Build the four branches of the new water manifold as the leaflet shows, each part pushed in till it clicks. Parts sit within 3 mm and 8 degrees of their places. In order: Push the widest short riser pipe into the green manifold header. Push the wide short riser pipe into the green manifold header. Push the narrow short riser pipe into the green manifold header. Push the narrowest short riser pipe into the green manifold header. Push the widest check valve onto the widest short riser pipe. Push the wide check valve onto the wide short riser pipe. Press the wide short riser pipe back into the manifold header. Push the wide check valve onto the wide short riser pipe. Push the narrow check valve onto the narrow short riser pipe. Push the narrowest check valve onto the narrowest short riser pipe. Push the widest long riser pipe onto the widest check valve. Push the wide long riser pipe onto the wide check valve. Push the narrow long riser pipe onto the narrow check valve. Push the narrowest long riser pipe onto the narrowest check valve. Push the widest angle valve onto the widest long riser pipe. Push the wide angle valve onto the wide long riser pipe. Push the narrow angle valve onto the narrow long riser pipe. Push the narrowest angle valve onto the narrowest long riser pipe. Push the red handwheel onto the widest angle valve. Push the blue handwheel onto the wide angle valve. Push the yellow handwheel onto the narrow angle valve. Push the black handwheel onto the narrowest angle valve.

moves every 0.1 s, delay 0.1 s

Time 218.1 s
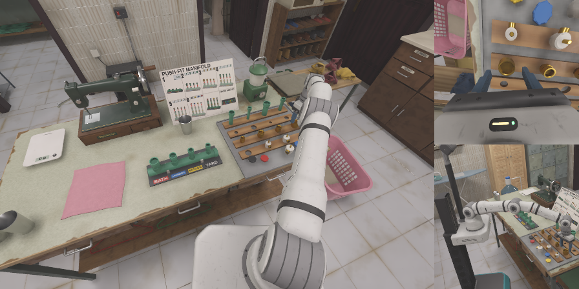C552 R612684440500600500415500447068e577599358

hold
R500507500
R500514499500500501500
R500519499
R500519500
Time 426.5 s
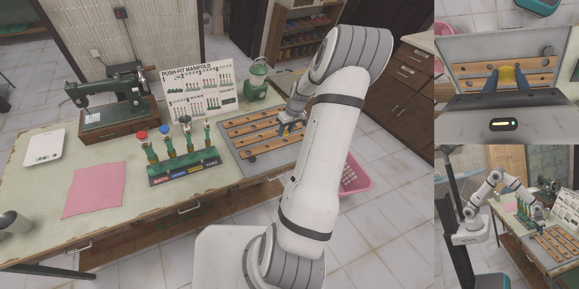C552 R577664398500600500406500465037e557541333

R449475493
R450475493
R450475492
R450475492500501501500
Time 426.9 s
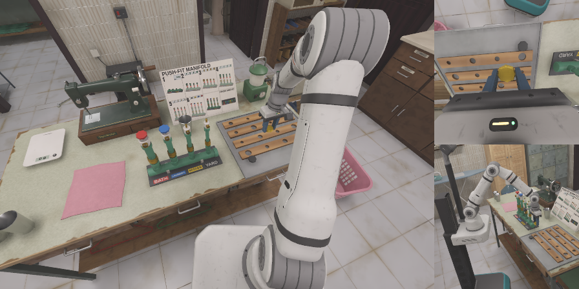C552 R556654395500600500406500465037e546533326

R450475492
R450475492
R450476493
R450476493
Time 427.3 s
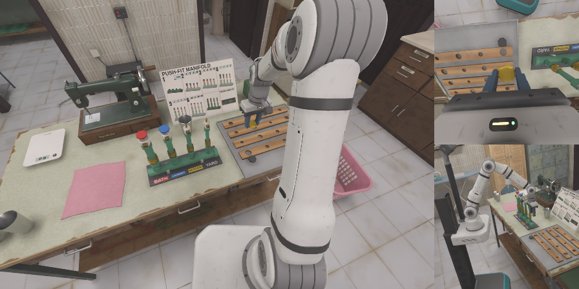C552 R535643393500600500406500466037e537527318

R450475493
R450475493500500500500
R450475493
R449476492
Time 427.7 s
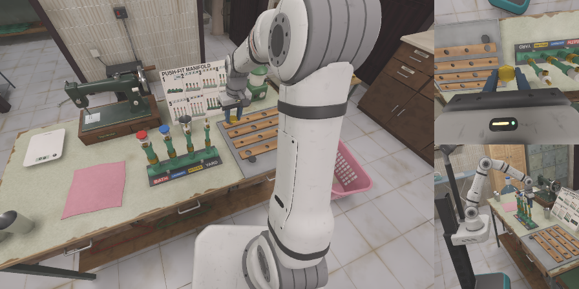C552 R514633390500600500406500466037e529524312

R449477493
R448479492
R447483493
R447487493
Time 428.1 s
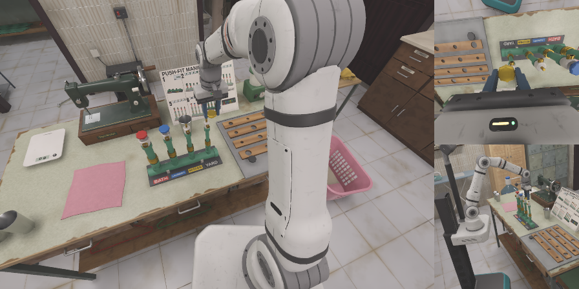C552 R493624387500600500406500466037e522523308

R453497493
R462506494
R477515496
R489519499
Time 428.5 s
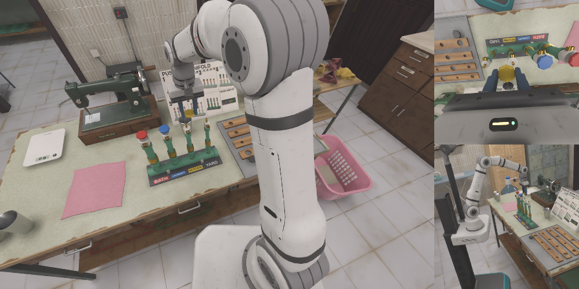C552 R473622384500600500406500466037e515526309

R497514500
hold
hold
hold
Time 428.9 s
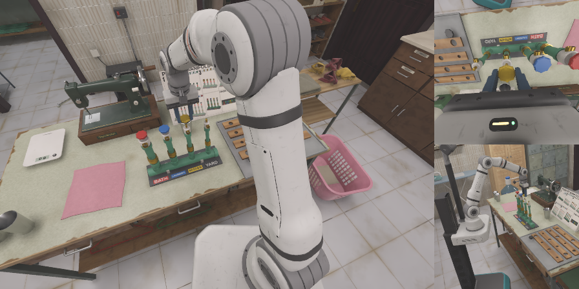C552 R470627384500600500406499466037e512527311

hold
R500500500
R500502499
R500504498
R500506498
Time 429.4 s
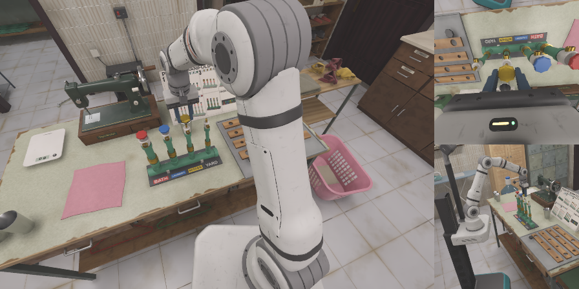C552 R470627384499600500406499466037e512527311

R500506498
R500505499
R500505499
R500505500
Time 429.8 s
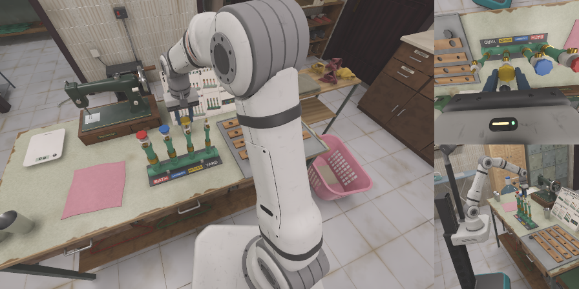C552 R470630383500600500406500466037e512527311

R500505500
R500505500
R500505500
R500505500
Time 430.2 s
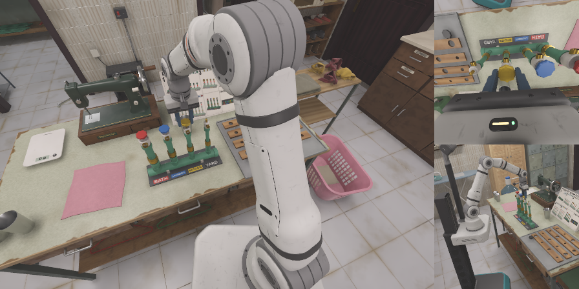C552 R470632383500600500406499466037e511528312

R500505500
R500506500
R499508500
R499509500
